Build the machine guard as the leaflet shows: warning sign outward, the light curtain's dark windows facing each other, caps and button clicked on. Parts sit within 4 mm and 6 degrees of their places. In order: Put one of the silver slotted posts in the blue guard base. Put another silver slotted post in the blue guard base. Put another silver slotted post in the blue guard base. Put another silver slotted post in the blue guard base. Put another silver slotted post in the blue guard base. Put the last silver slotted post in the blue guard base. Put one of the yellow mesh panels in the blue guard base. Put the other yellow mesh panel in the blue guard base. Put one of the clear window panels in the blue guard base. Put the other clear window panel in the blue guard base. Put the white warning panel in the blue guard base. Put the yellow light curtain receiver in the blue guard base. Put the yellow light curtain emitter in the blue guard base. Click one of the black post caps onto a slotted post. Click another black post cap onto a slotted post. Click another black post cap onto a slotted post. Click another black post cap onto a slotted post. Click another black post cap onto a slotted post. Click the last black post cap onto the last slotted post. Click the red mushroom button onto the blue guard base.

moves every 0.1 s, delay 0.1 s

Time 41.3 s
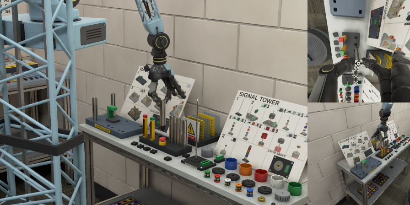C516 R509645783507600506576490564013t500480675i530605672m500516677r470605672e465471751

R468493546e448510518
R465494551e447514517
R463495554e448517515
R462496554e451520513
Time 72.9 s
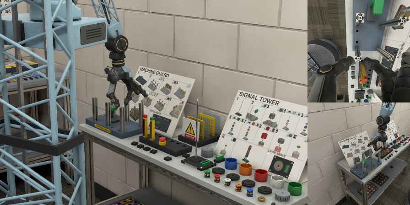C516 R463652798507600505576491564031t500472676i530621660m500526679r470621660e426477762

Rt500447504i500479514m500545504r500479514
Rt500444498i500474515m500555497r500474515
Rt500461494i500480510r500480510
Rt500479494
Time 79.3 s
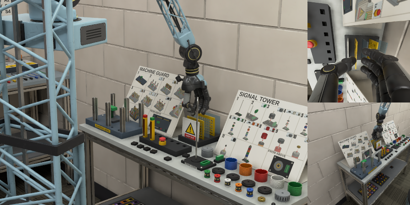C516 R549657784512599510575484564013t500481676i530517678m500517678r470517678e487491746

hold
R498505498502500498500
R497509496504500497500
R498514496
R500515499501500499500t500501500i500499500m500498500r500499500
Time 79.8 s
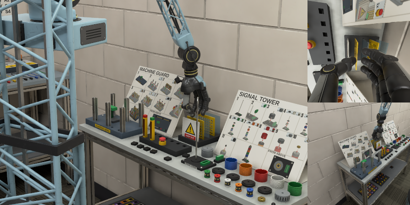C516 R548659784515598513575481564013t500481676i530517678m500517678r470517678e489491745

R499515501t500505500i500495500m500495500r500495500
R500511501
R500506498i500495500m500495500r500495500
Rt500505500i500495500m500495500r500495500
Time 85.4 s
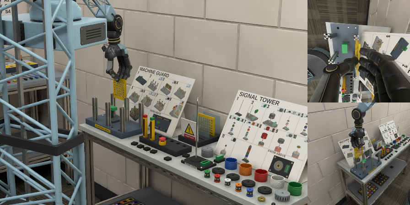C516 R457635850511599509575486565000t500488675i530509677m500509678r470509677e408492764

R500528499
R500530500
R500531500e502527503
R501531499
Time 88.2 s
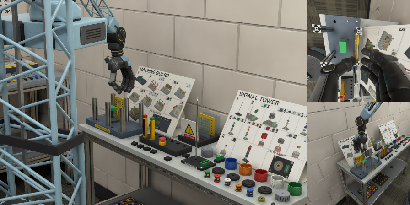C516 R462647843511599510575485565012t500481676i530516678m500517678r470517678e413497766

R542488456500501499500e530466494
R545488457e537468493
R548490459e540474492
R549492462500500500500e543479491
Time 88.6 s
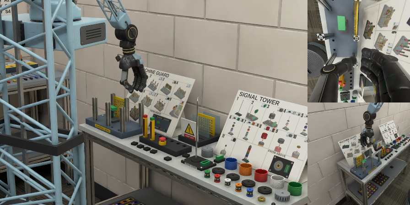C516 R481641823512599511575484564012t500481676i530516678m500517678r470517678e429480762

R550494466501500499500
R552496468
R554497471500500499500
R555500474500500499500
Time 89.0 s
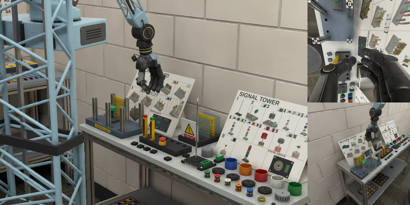C516 R500639811513598512575482564012t500481676i530516678m500517678r470517678e444475759

R556502478501500499500
R558504480
R560507482501500499500
R560511485e541519489
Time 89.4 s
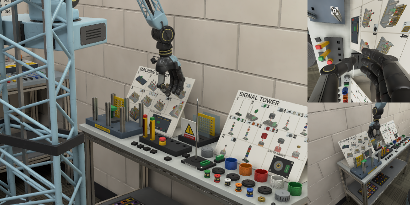C516 R524639801514598513575481564012t500481676i530516678m500517678r470517678e464475753

R559516489
R557519493501500499500
R550525495
R540528497
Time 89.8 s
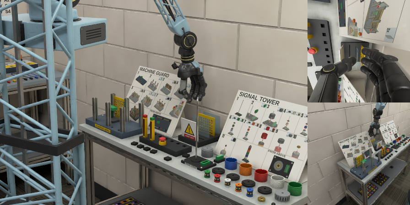C516 R548646796515598513574480564012t500481676i530516678m500517678r470517678e480485749

R526525498
R516518500
R507509500
hold
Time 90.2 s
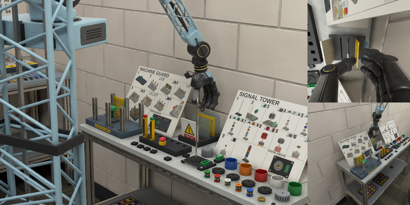C516 R561656795515598513574480564012t500481676i530516678m500517678r470517678e488499747

hold
hold
R500505500500501500500
R500510501
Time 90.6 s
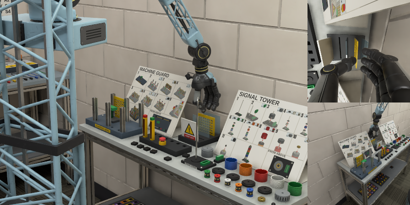C516 R562656795516598514574479564012t500481676i530516678m500517678r470517678e489500747

R500516500
R500517500t500501500i500499500m500499500r500499500
R500517499t500504500i500496500m500496500r500496500
R500511501
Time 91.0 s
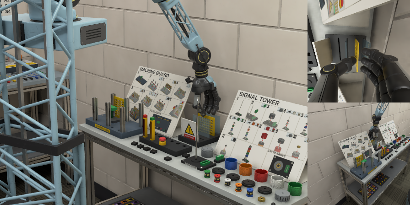C516 R562662795516598513575480563012t500481676i530516678m500517678r470517678e489505747

R500507499t500504500i500496500m500496500r500495500
R500502500t500504500i500495500m500496500r500495500
Rt500504500m500496500r500495500
Rt500502500i500495500m500496500r500495500
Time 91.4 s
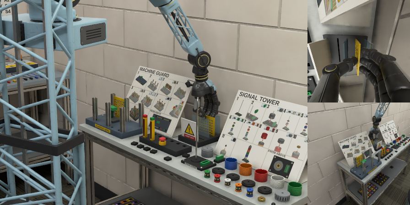C516 R562666795516598513575479563003t500486676i530511678m500512678r470511678e490508747

Rt500501500i500499500m500501500r500499500
Rt500510496i500496498m500496498r500496498
R500499500t500519491i500492496m500492496r500492496
R500493500t500525487i500488494m500488495r500488494
R500485500i500488494r500487494
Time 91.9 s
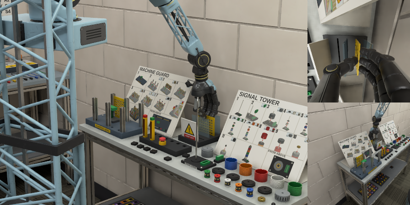C516 R562665795516598513575479563000t500487676i530510678m500510678r470510678e490508747

R500473500i500487494m500488495
R500463499
R500452500e490461501
R499447500500500500500
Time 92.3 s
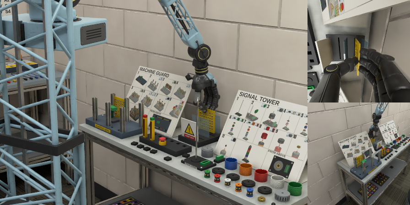C516 R562655795516598514575479563000t500488675i530509678m500510677r470509678e489498746

R496444501
R490444501
R480446501
R471451503
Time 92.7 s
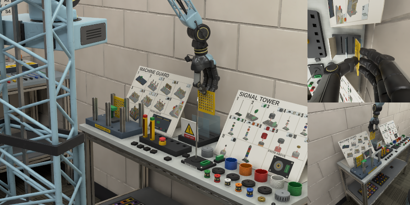C516 R560633795516598514574478563000t500488675i530509678m500510677r470509678e483479745

R459460505
R451469507498500501500e457468506
R443478510e453475509
R439485514e452481509
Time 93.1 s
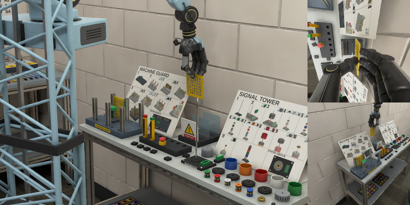C516 R544615797516598514574479563000t500488675i530509678m500510677r470509678e470461745

R438492516498500501500e453488510
R439497518498500502500e454495511
R441501522
R442505524499500501500
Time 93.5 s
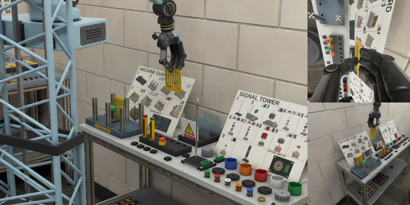C516 R519611803515598513575481564000t500488675i530509678m500510677r470509678e451455748

R443508527499500501500
R444510529499500501500
R449511530499500501500
R454513529e463520512
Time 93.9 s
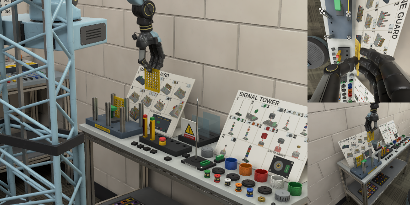C516 R492615816513599511575483564000t500488675i530509678m500510677r470509678e429460755

R463513525
R471514520
R481513514
R489512509
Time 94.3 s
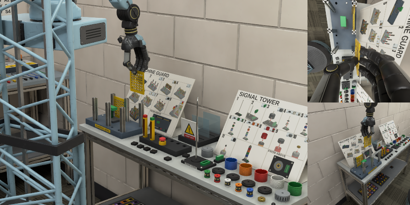C516 R478620825513599510575484564000t500488675i530509678m500509677r470509678e420466758

R495512504
R499509501
R501505500
hold
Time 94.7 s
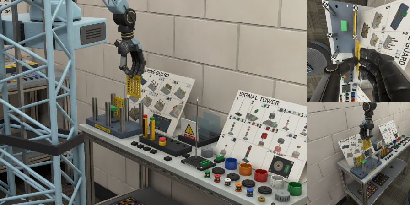C516 R475624828513599511575483564000t500488675i530509678m500509677r470509678e419471759

hold
hold
R500505499499500501500
R501509500
R501512500
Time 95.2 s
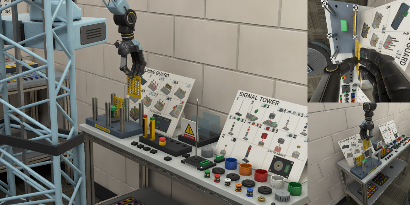C516 R475625828512599510575484564000t500488675i530509678m500510677r470509678e419471760

R501511500
R500510500500500500500
R500508500
R500505500
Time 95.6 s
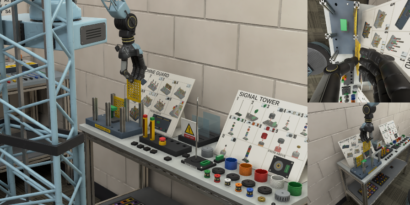C516 R476630828512599510575485564000t500488675i530509678m500509677r470509678e421475761

Rm500489496r500486494
hold
hold
R500505500
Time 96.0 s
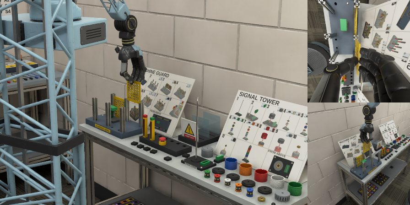C516 R476632828512599510575485564000t500488675i530509678m500509678r470509678e421476761

R500510500
R500517499
R501522499
R500528499
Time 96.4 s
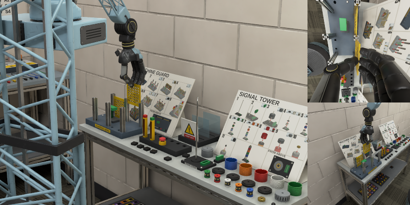C516 R476637827512599509575485564000t500488675i530509678m500509678r470509678e421479762

R500530501
R499532500e501528506
R500531500e501527505
R500528499e504523504
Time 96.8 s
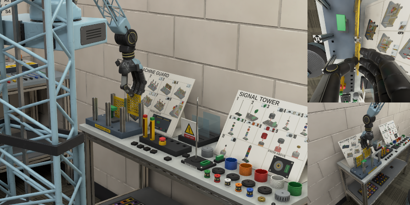C516 R476650828512599509576485564000t500488675i530509678m500509678r470509678e423489765

R501524499
R501518499
R500512500
R499506500
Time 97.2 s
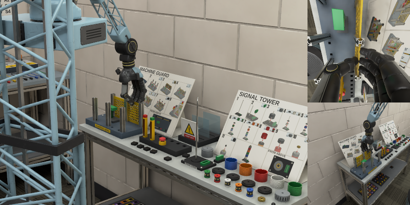C516 R476660828512599510575485564000t500488675i530509678m500509678r470509678e425499766

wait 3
Rt500512495i500494498m500494498r500493497
R500500500t500499500i500499500m500499500r500499500
Ri500501500m500501500r500501500
R500500500
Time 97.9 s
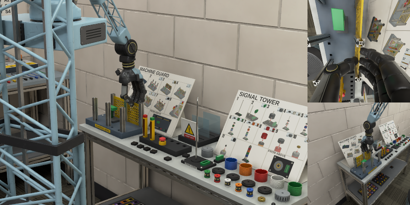C516 R476660828512599510575485564000t500486676i530510678m500510678r470510678e425499766

Rt500500499i500501500m500501500r500501500
R500499499i500501500m500501500r500501500
R500496499t500495500i500505500m500505500r500505500
R500491500t500494500i500506500m500506500r500506500
R500485500
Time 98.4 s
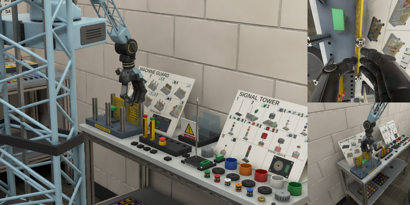C516 R476659828512599510575485564006t500484675i530513678m500513678r470513678e425498766

R501481499t500498500
R504478497m500501500
R509479492
R518483484
